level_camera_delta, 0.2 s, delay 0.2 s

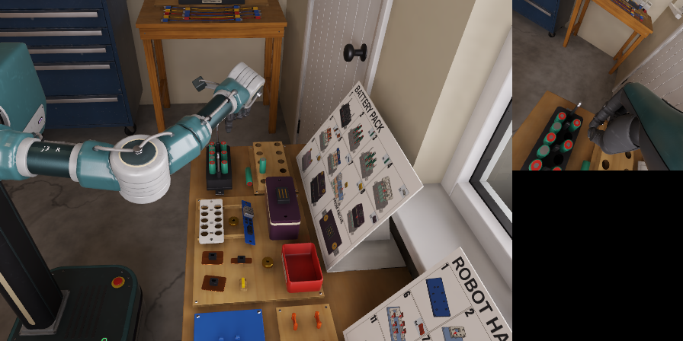R -62 617 899, -13 99 0, -4 0 100, 0, tips 15 40 124, 18 51 125, 6 43 70, -10 40 62, -21 39 56. Camera 758, 2 65 76, 100 -2 0

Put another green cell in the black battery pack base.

R545514477500522501516t500485501i498517500m500500504r500500505l500500503
